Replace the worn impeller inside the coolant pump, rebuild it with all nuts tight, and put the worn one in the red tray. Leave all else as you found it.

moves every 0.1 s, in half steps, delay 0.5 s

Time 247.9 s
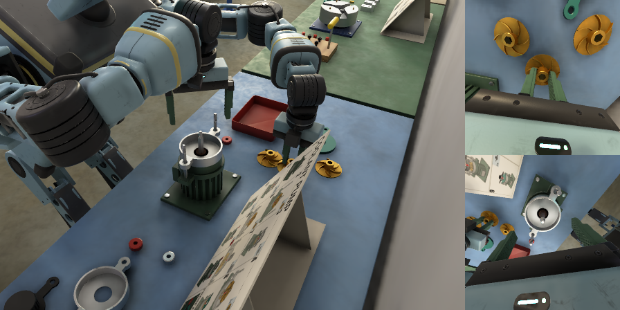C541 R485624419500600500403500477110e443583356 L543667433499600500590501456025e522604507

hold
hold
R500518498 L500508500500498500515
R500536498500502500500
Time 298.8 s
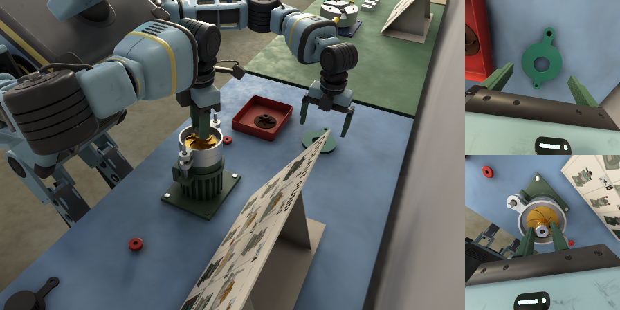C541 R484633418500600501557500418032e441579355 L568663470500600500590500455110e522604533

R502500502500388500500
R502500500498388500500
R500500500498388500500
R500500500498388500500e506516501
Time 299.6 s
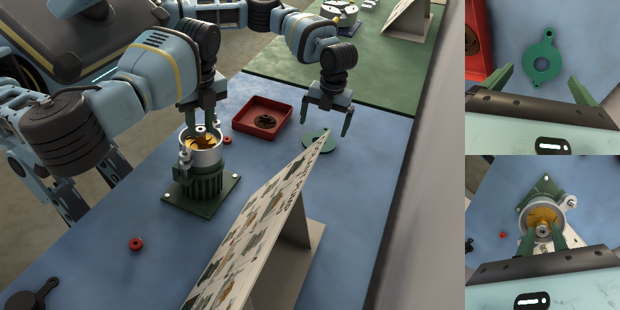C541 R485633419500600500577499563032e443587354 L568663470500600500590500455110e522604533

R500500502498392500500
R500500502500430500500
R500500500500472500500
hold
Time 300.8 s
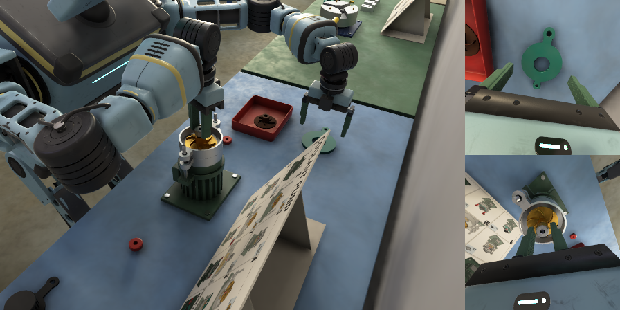C541 R485633419500600500437500578026e446595355 L568663470500600500590500455110e523605533

R500500500500600500500
R500500500500604500500
R500500500500604500500e494480499
R500500500500604500500
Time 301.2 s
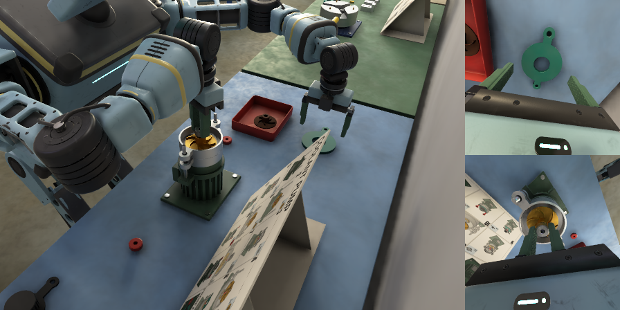C541 R485633419500600500441500580024e446595355 L568663470500600500590500455110e523605533

R500500500500604500500
R500500500502604500500e494480501
R500500500502604500500
R500500500500606500500
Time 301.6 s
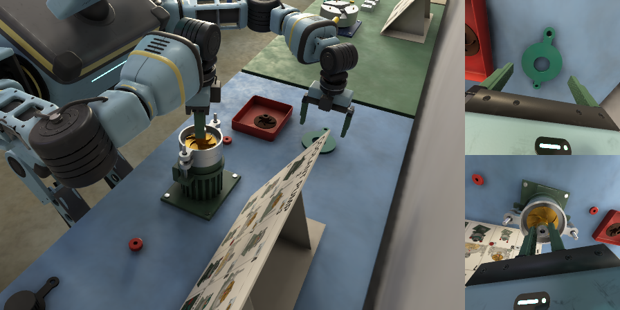C541 R485633418500600500509500600025e445592355 L568663470500600500590500455110e522604532

R500500500500606500500
R500500500500604498500e492478501
R500500500500604498500
R500500500500604500500
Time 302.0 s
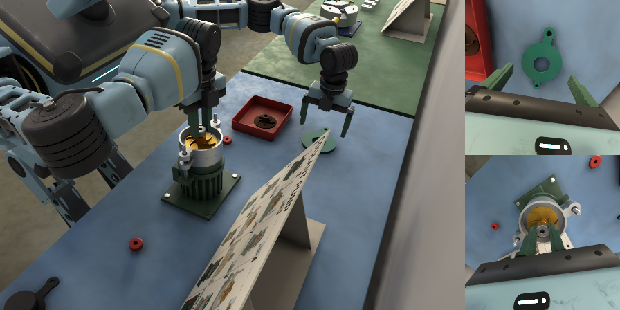C541 R485633418500600500576500565025e444588355 L568663470500600500590500455110e522604533

R500500500500604500500e491472505
R500500500500604498500
R500500500500604498500
R500500500500604500500
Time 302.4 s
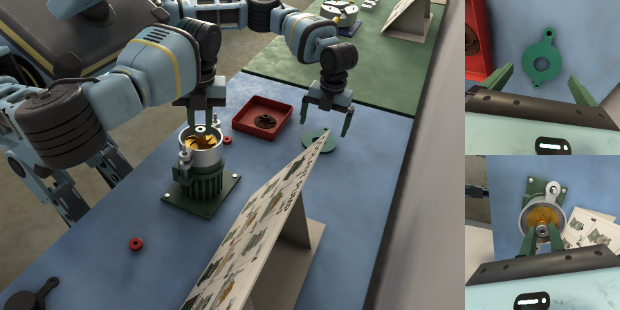C541 R484633418500600500599500483024e442582355 L568663470500600500590500455110e522604533

R500502500500604500500e492470511
R500502500500606500500
R500502500500606500500
R500502500500604500500
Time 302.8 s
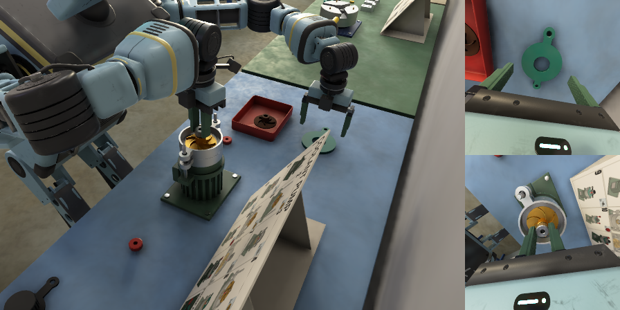C541 R484633418500600500558500419024e440577356 L568663470500600500590500455110e522604533

R500502500500604500500
R500502500500604500500
R500502500500604500500e489466516
R500502500500604500500
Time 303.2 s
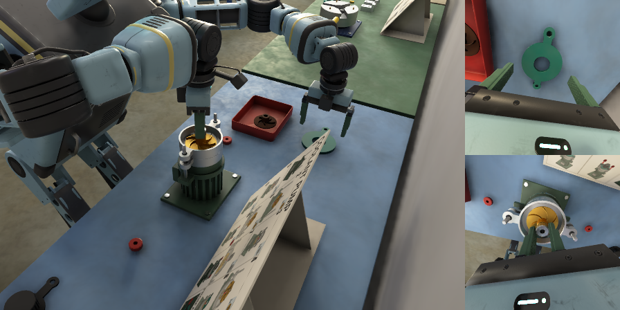C541 R484633419500600500484500401024e438571358 L568663470500600500590500455110e522604533

R500502500500604500500
R500502500500600500500
R500502500500566500500
R500502500500526500500
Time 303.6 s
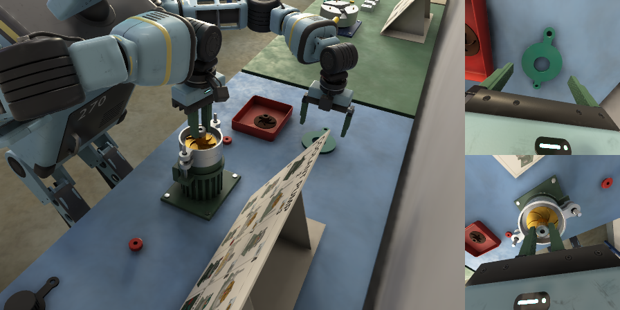C541 R484633419500600500426500433024e437567359 L568663470500600500590500455110e522604533

hold
hold
R500502500500498500510
R500502500500498500508
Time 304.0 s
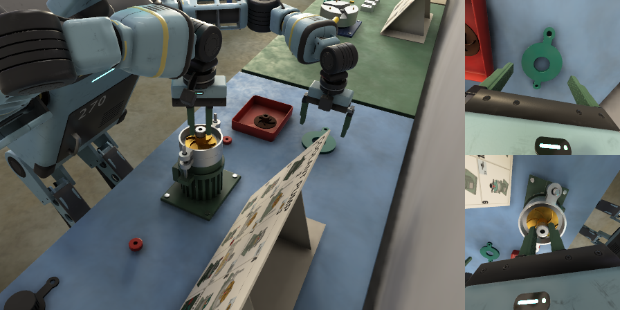C541 R484633419500600500400500502024e434560363 L568663470500600500590500455110e522604533

hold
hold
R500498500500494500500
R500498500500458500500e511530484
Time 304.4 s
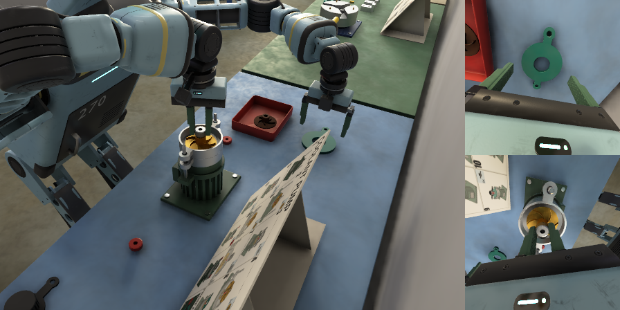C541 R484633419500600500400500505032e434560364 L568663470500600500590500455110e522604533

R502500500500416500500
R502502498500394500500
R500500500500388500500
R498500500500388500500
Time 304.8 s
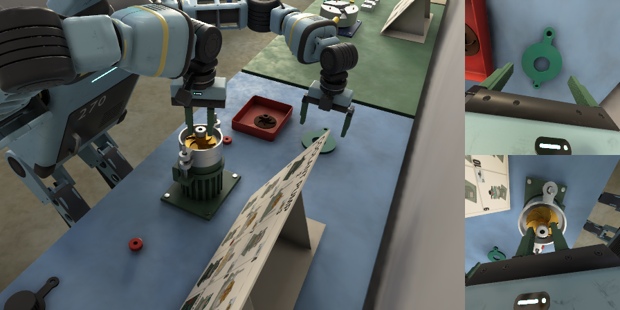C541 R484634419500600500400500503032e435560363 L568663470500600500590500455110e522604533

R500500500500388500500
R500500500500388500500e510526491
R500500500500388500500
R500500500500386500500
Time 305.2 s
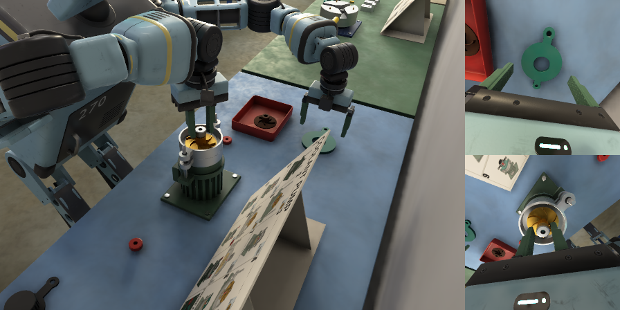C541 R485633419500600500423500437032e438569359 L568663470500600500590500455110e523604533

R500500500500388500500
R500500500500390500500e507522495
R500500500500392500500e504512499
R500500500500392500500e502508498
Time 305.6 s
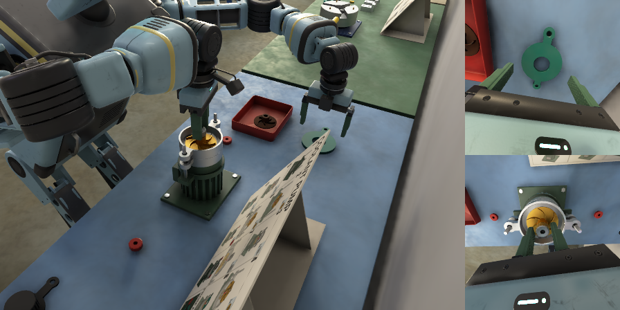C541 R485633418500600500484500401032e439574357 L568663470500600500590500455110e522604533

R500500500500390500500
R500500500500388500500
R500502500500388500500e507522497
R500500500500388500500
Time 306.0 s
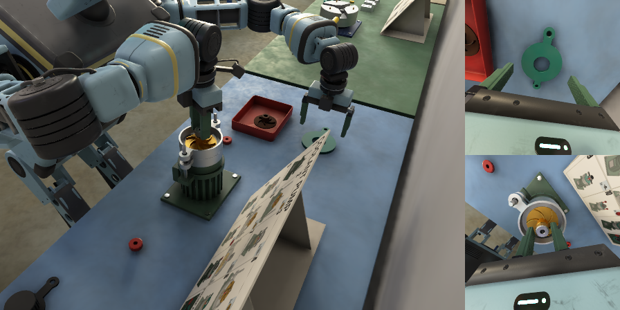C541 R485633418500600500570500428032e441580355 L568663470500600500590500455110e522604533

R500500502500388500500
R500500500500388500500e506520499
R500500500500386500500
R500500500498386500500
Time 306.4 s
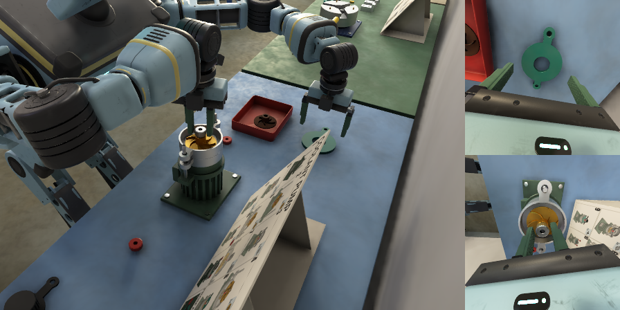C541 R485633418500600500600500503032e443584355 L568663470500600500590500455110e522604533

R500502500498388500500
R500500500500388500500e504514501
R500500500500388500500
R500500500500388500500
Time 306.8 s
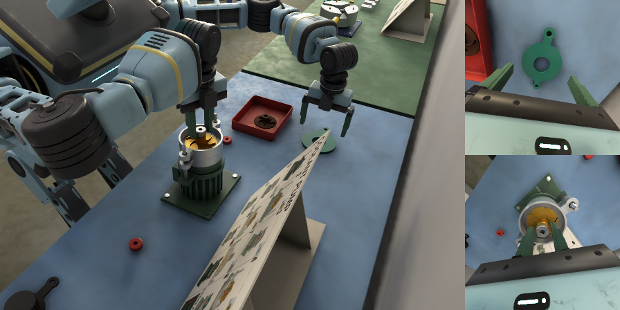C541 R485633419500600500565500576032e444589354 L568663470500600500590500455110e522604533

R500500500498390500500
R500500500498426500500
R500500502500470500500
hold
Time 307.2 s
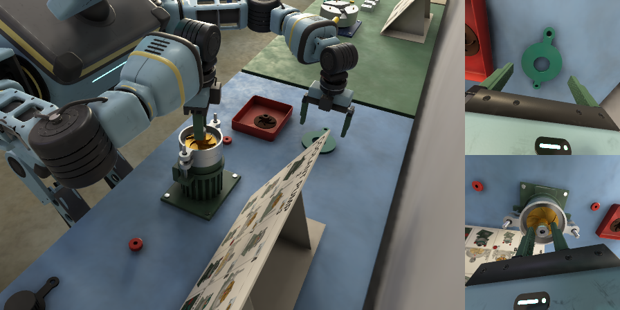C541 R484633418500600500487500599032e445593354 L568663470500600500590500455110e523605533

hold
R500500500500500500467
hold
R500500500
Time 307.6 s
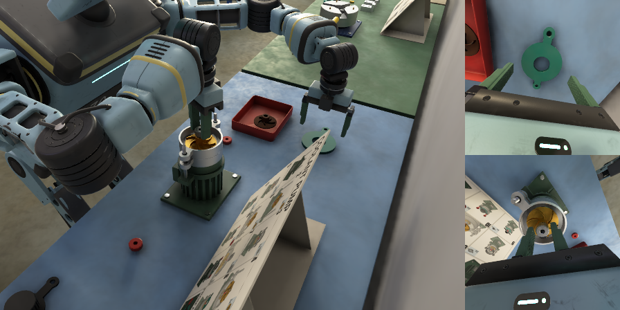C541 R485633419500600500438500579032e446596355 L568663470500600500590500455110e523604533

hold
R500500500500504500500
R500500500500538502500e500490500
R500500500500582502500
